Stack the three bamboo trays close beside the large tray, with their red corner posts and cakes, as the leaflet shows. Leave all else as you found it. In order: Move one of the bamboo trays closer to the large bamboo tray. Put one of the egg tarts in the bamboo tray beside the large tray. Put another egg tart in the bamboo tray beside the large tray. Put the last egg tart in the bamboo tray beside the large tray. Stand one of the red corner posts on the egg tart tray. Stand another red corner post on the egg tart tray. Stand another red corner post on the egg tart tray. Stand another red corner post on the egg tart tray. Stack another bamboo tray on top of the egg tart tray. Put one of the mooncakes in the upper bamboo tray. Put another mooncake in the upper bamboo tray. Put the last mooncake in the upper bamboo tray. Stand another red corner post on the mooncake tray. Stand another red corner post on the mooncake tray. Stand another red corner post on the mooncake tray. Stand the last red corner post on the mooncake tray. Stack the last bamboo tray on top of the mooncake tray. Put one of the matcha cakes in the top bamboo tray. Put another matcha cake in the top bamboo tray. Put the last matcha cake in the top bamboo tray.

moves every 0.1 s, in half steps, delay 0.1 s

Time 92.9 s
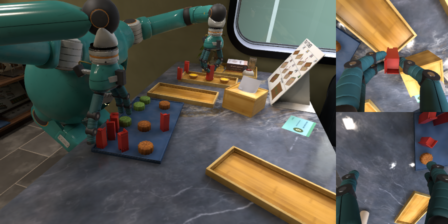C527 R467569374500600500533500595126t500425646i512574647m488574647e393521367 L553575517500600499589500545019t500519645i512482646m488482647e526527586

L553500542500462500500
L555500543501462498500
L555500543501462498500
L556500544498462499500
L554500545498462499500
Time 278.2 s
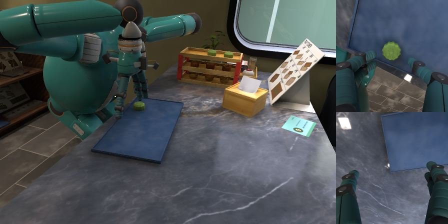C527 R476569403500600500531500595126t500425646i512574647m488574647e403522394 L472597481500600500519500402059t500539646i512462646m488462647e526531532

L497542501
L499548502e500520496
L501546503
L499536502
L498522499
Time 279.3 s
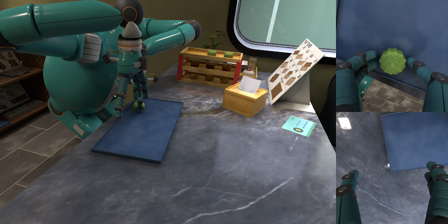C527 R476569403500600500531500595126t500425646i512574647m488574647e403522394 L472609482500600500519500402052t500535646i512466646m488465647e526537531

Lt500489500i500511500m500512500
Lt500498499i500501500m500501500
Lt500494498i500503499m500503499
hold
Lt500491498i500506499m500506499
hold
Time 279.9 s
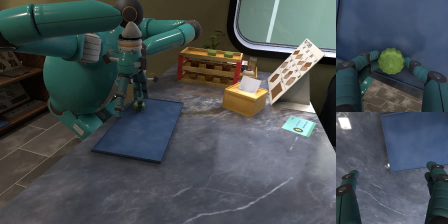C527 R476569403500600500531500595126t500425646i512574647m488574647e403522394 L472609482500600500519500402043t500530646i512470647m488470647e526537531

hold
L498478499
L499454502
L503434504
L508424511
L521428529
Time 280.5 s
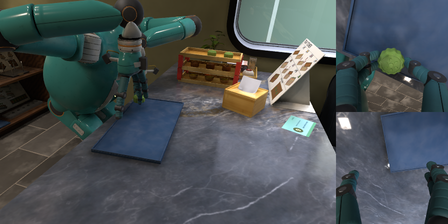C527 R476569403500600500531500595126t500425646i512574647m488574647e403522394 L472596483500600500519500402043t500530646i512470647m488470647e526530534

L537440547500498500500
L547454559
L552462562502498501500
L554466563502498501500
L555466563e525482589
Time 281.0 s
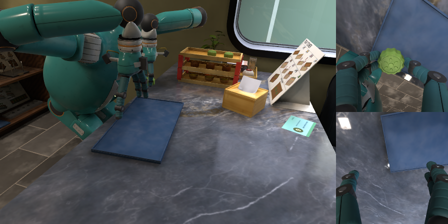C527 R476569403500600500531500595126t500425646i512574647m488574647e403522394 L485583498500600499521500402043t500530646i512470647m488470647e535524553

L557468564500498500500
L556470566
L555470568503498499500
L556468566503498499500
L557470564
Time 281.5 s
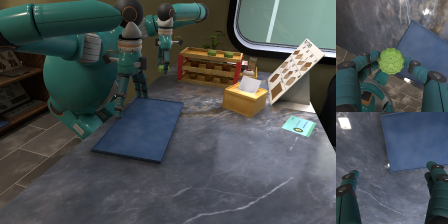C527 R476569403500600500531500595126t500425646i512574647m488574647e403522394 L500575516500600499523500403043t500530646i512470647m488470647e539521580

L555470563500498500500
L554472563e484494590
L554472563503498499500
L555470561
L555468563500498500500
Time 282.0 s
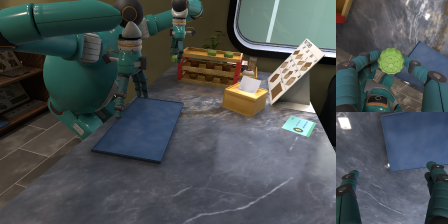C527 R476569403500600500531500595126t500425646i512574647m488574647e403522394 L515567533500600500524500403043t500530646i512470647m488470647e534521604

L552470571500498500500
L545476576
L538484580501498498500
L537490583501496498500
L533494586
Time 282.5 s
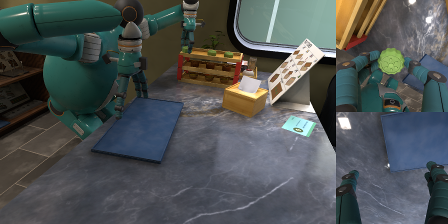C527 R476569403500600500531500595126t500425646i512574647m488574647e403522394 L527561554500600499526499403043t500530646i512470647m488470647e523522627

L533496586502498501500
L531498585
L531498585500498500500
L530496587
L530494584501498498500
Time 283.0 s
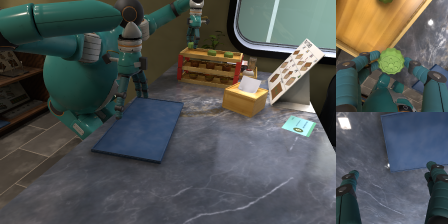C527 R476569403500600500531500595126t500425646i512574647m488574647e403522394 L535560578499600499528499404043t500530646i512470647m488470647e505523643

L530504582503498499500
L529520572
L520542546
L510558521500498500500
L503554504
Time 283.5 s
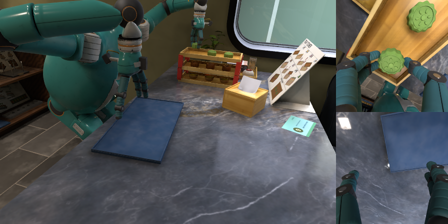C527 R476569403500600500531500595126t500425646i512574647m488574647e403522394 L541568593499600500529500404043t500530646i512470647m488470647e494522650

L501538498
L499522497
L501506498t500493498i500507498m500506498
hold
hold
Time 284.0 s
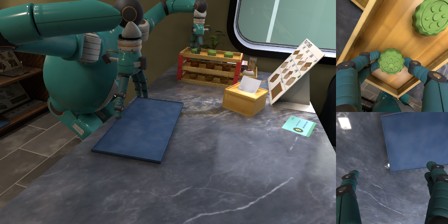C527 R476569403500600500531500595126t500425646i512574647m488574647e403522394 L541573593500600500529500404043t500530645i512470646m488470646e493522650

Lt500495499i500505499m500505499
Lt500498500i500502500m500502500
Lt500501500i500499500m500499500
Lt500502500i500498500m500498500
Lt500503500i500496500m500496500
Lt500504500i500495500m500495500
Lt500508500i500491500m500491500
Lt500509500i500491501m500491501
Lt500508500i500492501m500492501
Lt500502500i500494501m500493501
